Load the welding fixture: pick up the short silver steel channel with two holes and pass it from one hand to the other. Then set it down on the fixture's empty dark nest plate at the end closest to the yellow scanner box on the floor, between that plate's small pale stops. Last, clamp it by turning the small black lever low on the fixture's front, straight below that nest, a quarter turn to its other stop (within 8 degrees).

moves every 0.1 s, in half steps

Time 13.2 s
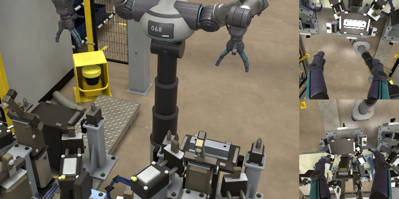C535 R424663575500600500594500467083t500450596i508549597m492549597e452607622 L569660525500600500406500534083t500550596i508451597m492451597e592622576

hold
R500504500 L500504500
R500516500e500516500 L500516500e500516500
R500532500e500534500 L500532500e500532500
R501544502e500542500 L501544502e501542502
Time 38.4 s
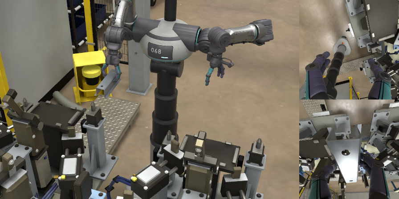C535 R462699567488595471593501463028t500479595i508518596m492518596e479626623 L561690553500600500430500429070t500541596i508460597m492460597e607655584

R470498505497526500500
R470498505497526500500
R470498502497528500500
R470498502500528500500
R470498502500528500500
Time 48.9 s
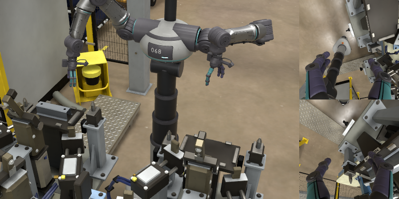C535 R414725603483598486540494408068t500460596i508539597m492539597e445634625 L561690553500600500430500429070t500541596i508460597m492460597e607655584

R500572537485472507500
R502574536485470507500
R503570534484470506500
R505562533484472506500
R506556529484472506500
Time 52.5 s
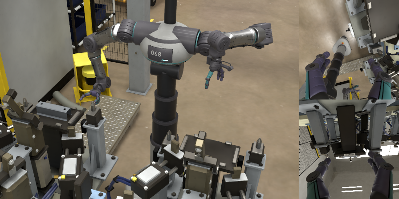C535 R427769627467501406594500467068t500460596i508539597m492539597e432713675 L561694553500600500430500429070t500541596i508460597m492460597e607659584

R500540500e502542499 L500542500e500540500
R500548500e504548499 L500548500e502542499
R500546500e506548500 L500546500e500542500
R500542500e503544500 L500542500e500542500
R500540500e500542500 L500540500e500540500
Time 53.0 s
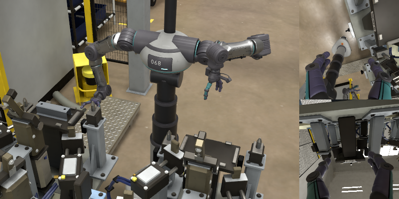C535 R427781627467500406594500467068t500460596i508539597m492539597e433725675 L561707553500600500430500429070t500541596i508460597m492460597e607670584

R500540500e500542500 L500540500e500540500
R500540500e500542500 L500540500e500540500
R500538500e499540498 L500538500e500540500
R500540500e500540500 L500540500e500540500
R500538500e500540500 L501538502e500540500
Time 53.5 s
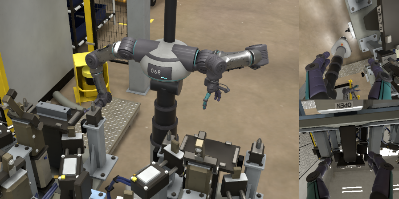C535 R427792627467501406594500467068t500460596i508539597m492539597e433737675 L561718553500600500430500429070t500541596i508460597m492460597e607681584

R500536500e500538500 L501536502e500538500
R500536500e500538500 L500536500e500536500
R501538502e500540500 L500538500e500536500
R500538500e500540500 L500536500e500538500
R500536500e500538500 L500536500e499538498
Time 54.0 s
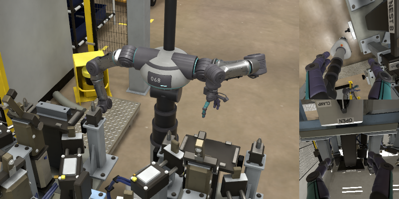C535 R427803627467500406594500467068t500460596i508539597m492539597e433747675 L561728553500600500430500429070t500541596i508460597m492460597e607692584

R500536500e500538500 L500536500e500538500
R500538500e500540500 L500540500e500538500
R500538500e500540500 L500538500e500538500
R500538500e500540500 L500538500e500538500
R500538500e500540500 L500538500e500538500
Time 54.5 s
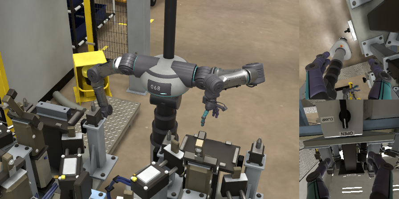C535 R427813627467501406594500467068t500460596i508539597m492539597e433758675 L561739553500600500430500429070t500541596i508460597m492460597e607702584

R500538500e500540500 L500538500e500538500
R500536500e500538500 L500536500e500538500
R500534500e499536498 L500534500e500538500
R500534500e499538498 L500536500e500536500
R500536500e500538500 L500538500e500536500
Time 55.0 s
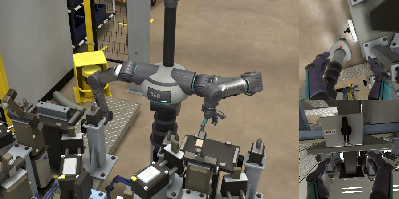C535 R427823627467500406594500467068t500460596i508539597m492539597e433768675 L561749553500600500430500429070t500541596i508460597m492460597e607713584

R500538500e500540500 L500536500e500538500
R500536500e498538501 L500534500e498538501
R500528500e493532501 L500528500e498536501
R500520500e494522500 L500520500e498528501
R501512502 L500512500
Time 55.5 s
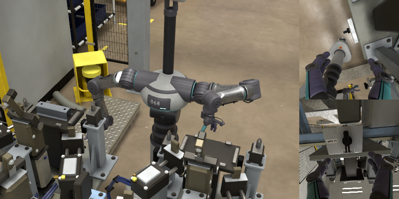C535 R427831627467501406594500467068t500460596i508539597m492539597e432777675 L561757553500600500430500429070t500541596i508460597m492460597e607722584

hold
hold
hold
R498502494t500501500i500499500m500499500
R495504488t500504500i500495500m500496500
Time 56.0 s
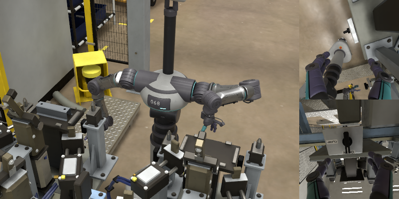C535 R427832627467501406594500467067t500461596i508539597m492539597e432777675 L561757553500600500430500429070t500541596i508460597m492460597e607722584

R491504484t500507500i500492500m500493500
R489504478498500501500t500510500i500489500m500490500
R488508471t500509500i500495500m500490500
R487508466t500507500i500495500m500495500
R487506466i500496500m500496500
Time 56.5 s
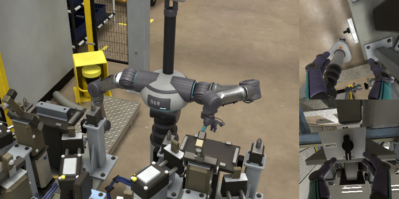C535 R423833619467500406594501467046t500472596i508529597m492528597e432780673 L561757553500600500430500429070t500541596i508460597m492460597e607722584

R485504468t500504500i500490499m500492499e503510497
R487500466t500495500i500499500m500499500
R488498468t500497500i500499500m500499500e506510498
R488498471t500502499i500501500m500501500
R491500474t500503500i500501500m500501500
